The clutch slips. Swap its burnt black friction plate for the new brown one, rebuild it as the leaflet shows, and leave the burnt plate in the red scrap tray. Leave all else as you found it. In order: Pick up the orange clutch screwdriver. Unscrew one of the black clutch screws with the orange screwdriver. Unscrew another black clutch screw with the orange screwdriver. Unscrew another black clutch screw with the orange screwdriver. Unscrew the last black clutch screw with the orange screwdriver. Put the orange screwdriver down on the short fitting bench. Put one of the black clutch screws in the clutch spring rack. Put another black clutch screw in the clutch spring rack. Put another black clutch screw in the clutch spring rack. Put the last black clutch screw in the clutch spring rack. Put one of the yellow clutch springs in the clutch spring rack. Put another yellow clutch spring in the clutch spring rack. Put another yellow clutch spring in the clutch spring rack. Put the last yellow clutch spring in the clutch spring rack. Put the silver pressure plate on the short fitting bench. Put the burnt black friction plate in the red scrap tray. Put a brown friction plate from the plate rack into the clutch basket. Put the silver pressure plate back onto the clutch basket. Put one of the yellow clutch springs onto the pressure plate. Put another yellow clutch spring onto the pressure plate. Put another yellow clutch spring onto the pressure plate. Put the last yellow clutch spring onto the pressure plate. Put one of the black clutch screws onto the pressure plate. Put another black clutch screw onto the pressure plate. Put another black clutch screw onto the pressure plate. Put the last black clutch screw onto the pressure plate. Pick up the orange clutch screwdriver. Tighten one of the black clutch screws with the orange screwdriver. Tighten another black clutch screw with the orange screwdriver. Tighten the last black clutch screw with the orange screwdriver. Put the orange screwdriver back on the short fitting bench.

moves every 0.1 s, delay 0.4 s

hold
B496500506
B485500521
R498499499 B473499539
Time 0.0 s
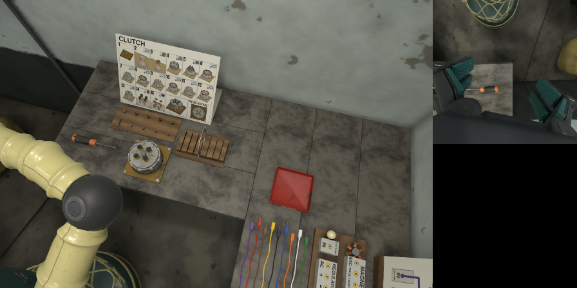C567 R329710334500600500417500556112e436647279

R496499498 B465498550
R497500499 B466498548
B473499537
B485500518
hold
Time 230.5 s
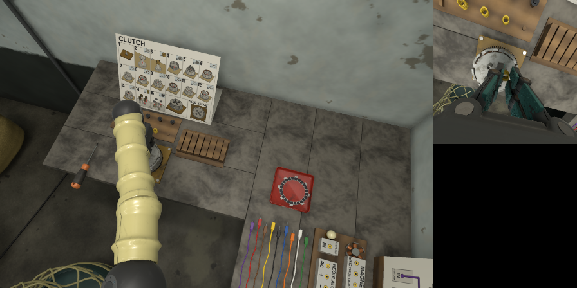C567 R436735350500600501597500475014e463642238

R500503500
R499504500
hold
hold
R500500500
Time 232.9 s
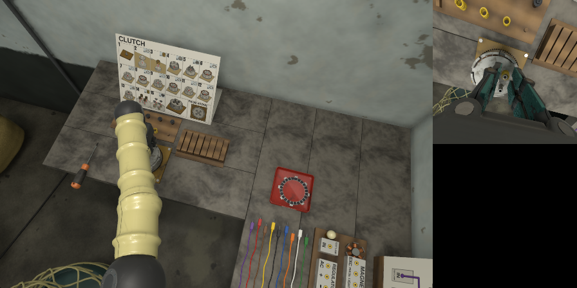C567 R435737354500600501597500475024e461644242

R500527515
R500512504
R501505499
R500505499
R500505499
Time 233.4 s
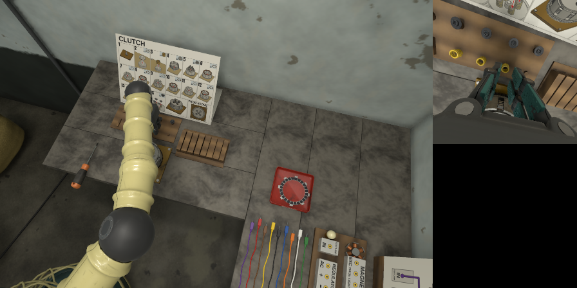C567 R435754380500600499597500474024e451661266

R500504499500500500476
hold
hold
hold
hold
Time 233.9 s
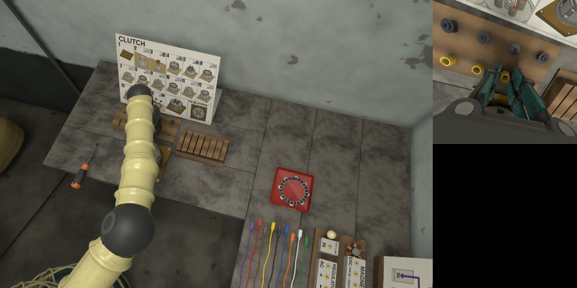C567 R435758381500600500597500474024e451663267

hold
R500492500
R500482498
R499469488
R498460476
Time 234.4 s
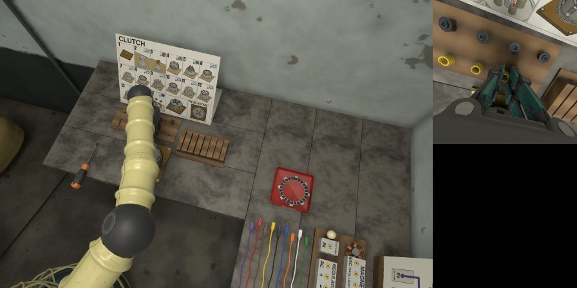C567 R435759380500600500597500474014e451663267

R498456463e515469463
R498459455
R497468448
R496477444
R496492447e519486457
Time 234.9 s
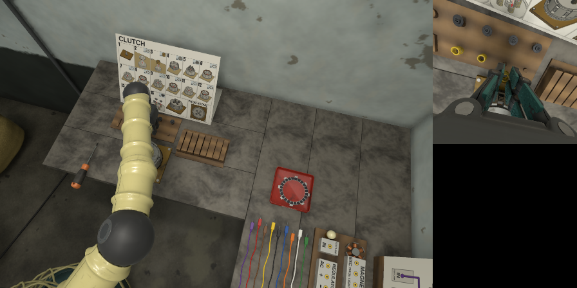C567 R435747375500600500597500474014e452655261

R497504456
R499509475
R499505492
R499503499
R500503500
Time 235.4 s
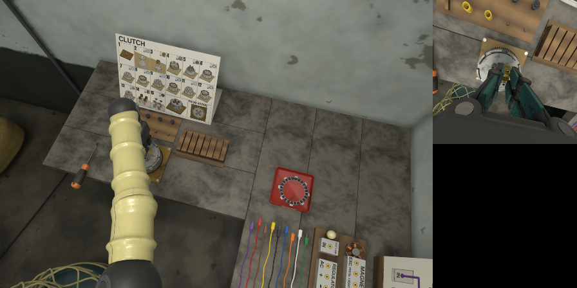C567 R433732348501600501597500474014e462641236

hold
R500502499
R499503499
R499504500
R500503500
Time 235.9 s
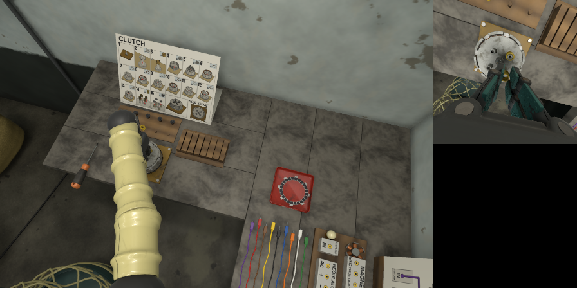C567 R433735342500600500597500474014e465640232

R500502500
hold
hold
R499504500
R499509500
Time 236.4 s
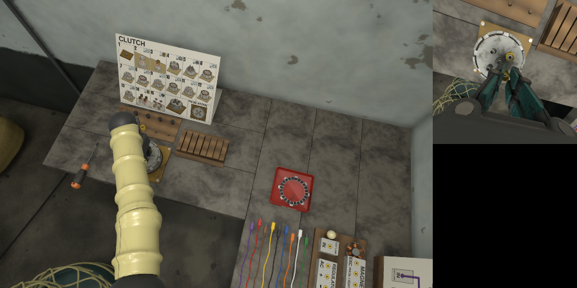C567 R433737342500600500597500474014e465641232

R499510500
R499508500500500500514
R500504500500500500510
hold
R500499500
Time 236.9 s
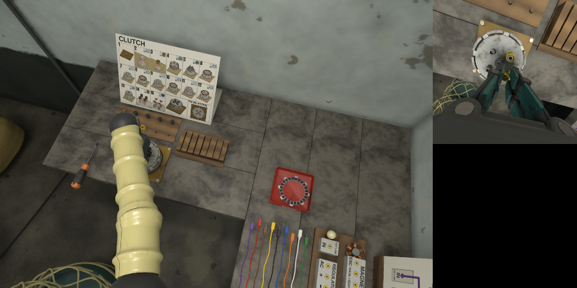C567 R433738342500600500597500474014e465642233

hold
hold
hold
R500493500
R499487503
R495486520
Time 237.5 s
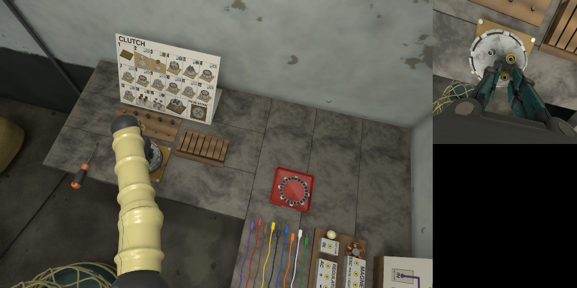C567 R433741342500600500597500474024e465642233

R490491540
R485503555e477513547
R482515559e474522554
R483526559e472528555
R485533556e472531552
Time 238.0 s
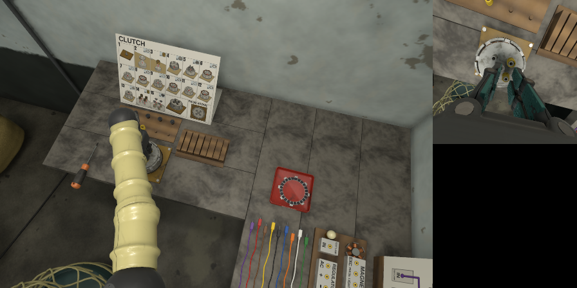C567 R432736347500600500597500475024e463641235

R488536545e478531542
R492535530
R496524515
R499512505
R500506500
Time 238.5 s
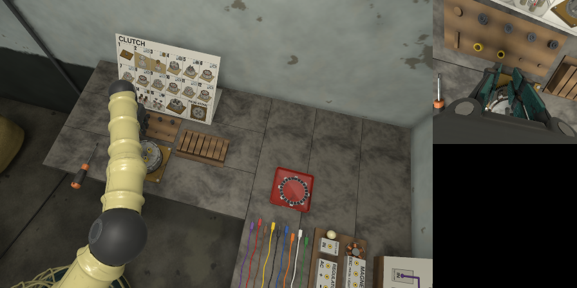C567 R424748378500600499597500475024e449653263

R500505499
R500505500
R500504500501500500476
hold
R500500500500500500500
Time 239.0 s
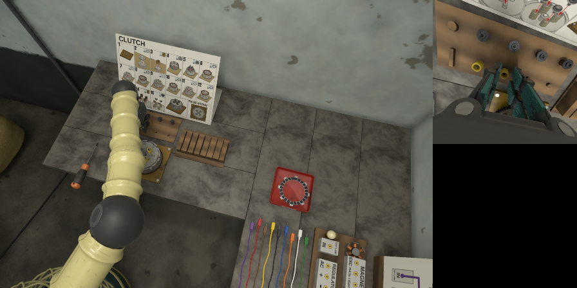C567 R422757384500600500597500474024e444661272

hold
hold
hold
R500492500
R500482498
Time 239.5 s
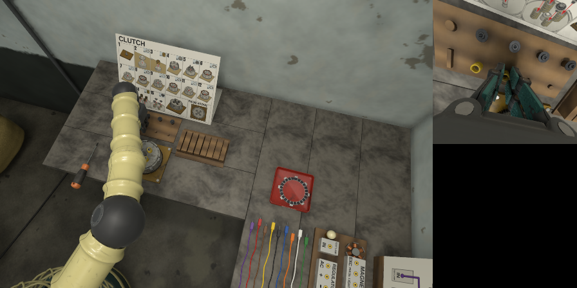C567 R422758384500600500597500475014e445662272

R500470487
R501463474
R502458461e518468463
R502457453e521468456
R503466446e522470452
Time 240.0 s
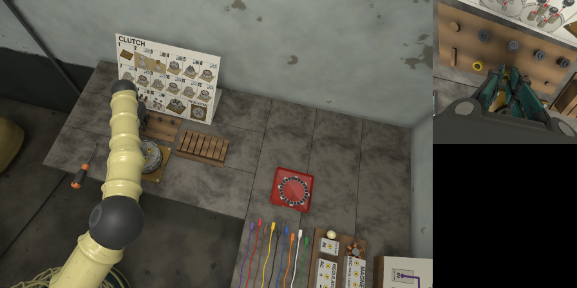C567 R422754383500600500597500474014e445660271

R503478443e522476452
R503493446e521484456
R503504454e518492466
R502507473
R500505491
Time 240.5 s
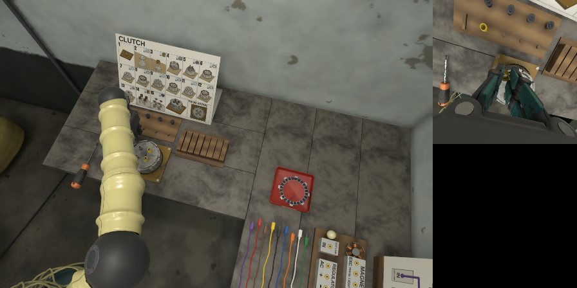C567 R423734359500600501597500474014e454643251

R499503499
R499503501
R500502500
R500502500
R499503500
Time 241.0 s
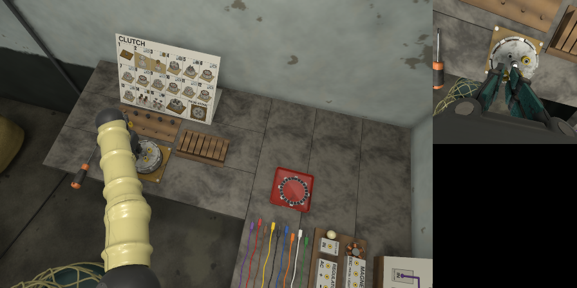C567 R424735344500600500597500475014e461639236

R499503500
R500502500
hold
hold
hold
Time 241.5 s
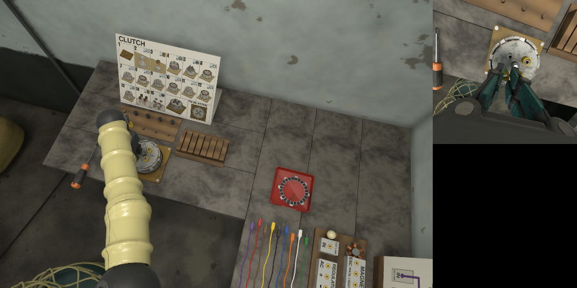C567 R424737344500600500597500474014e461639236

R500505500
R500510500
R499510500
R499507500500500500514
R500503500500500500510
hold
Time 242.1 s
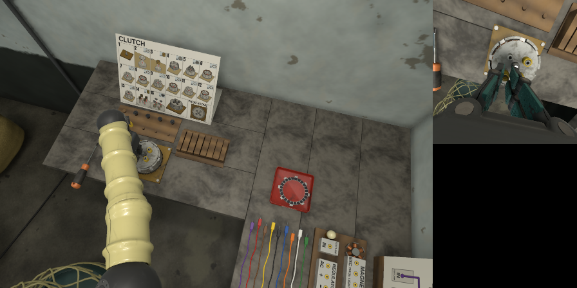C567 R424738344500600500597500474014e461640237

hold
hold
hold
R499494500
R497488503
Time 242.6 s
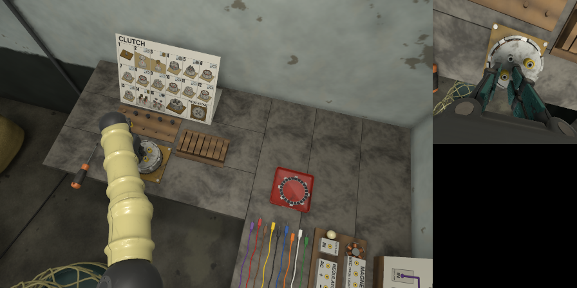C567 R424741344500600500597500474024e461641238

R491485521
R484489542
R478503557e472514549
R475516561e469523555
R476527562e467530557
R478533560e466535554
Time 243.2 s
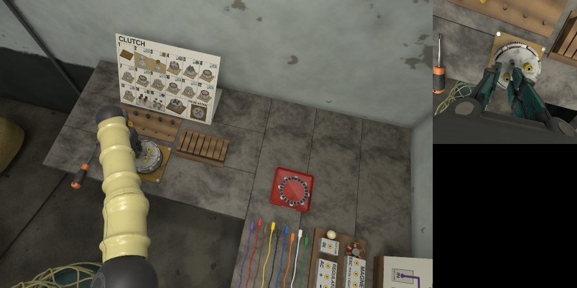C567 R422736350500600500597500475024e459640240

R482537548e472534544
R488535533e481529530
R495523515e492517515
R499512504
R501505499
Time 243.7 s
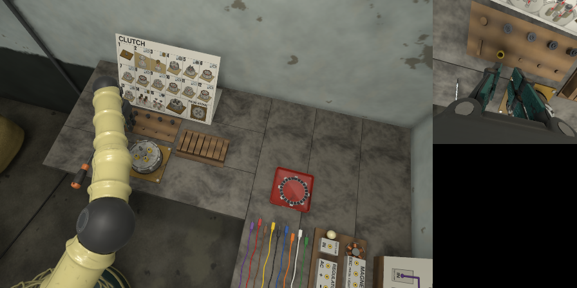C567 R410748382500600499597500474024e442653269

R501506499
R501506500
R500505500500500500476
hold
hold
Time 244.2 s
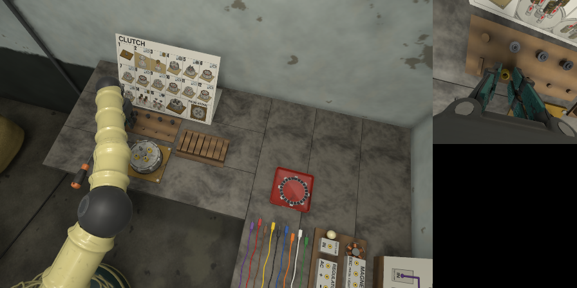C567 R408757388500600500597500474024e437661277

R500500500
hold
hold
R500492500
R501482498
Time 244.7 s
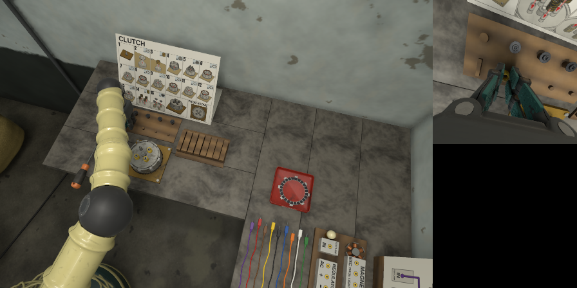C567 R408759388500600500597500475014e437662278

R506470489
R512462478
R518457466e523470464
R521458458500500500500e527470457
R524467452e529473453
R525477449e530479452
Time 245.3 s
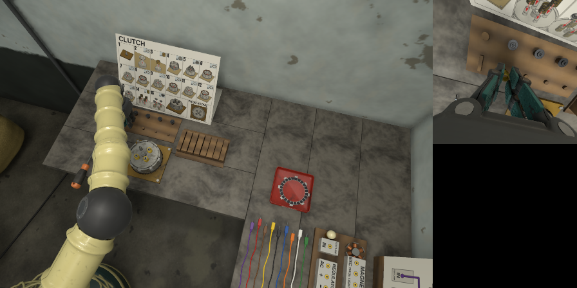C567 R409752386500600500597500474014e438658275

R525492453
R522505460
R512508477
R504504493
R500503500
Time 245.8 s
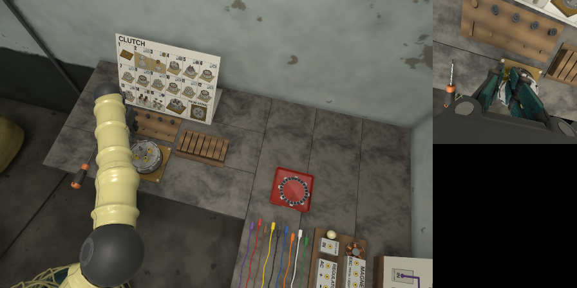C567 R421733364500600501597500475014e452643251

hold
R500502499
R499502500
R499503500
R500504500
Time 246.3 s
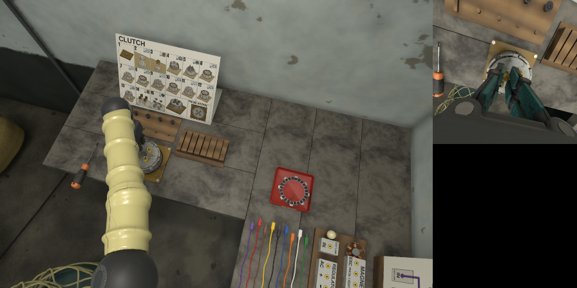C567 R427735353500600500597500475014e459641242

hold
hold
R499502500
R498501500
R498501499
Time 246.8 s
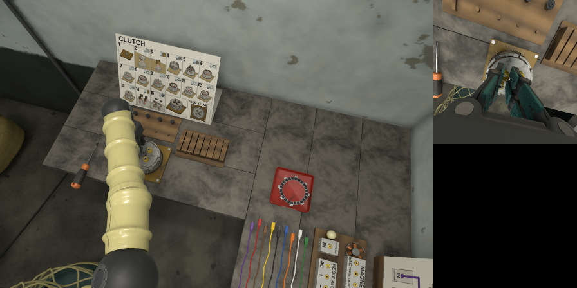C567 R427736353500600500597500474014e459642243

R499500498
R501500498
hold
R502500500
hold
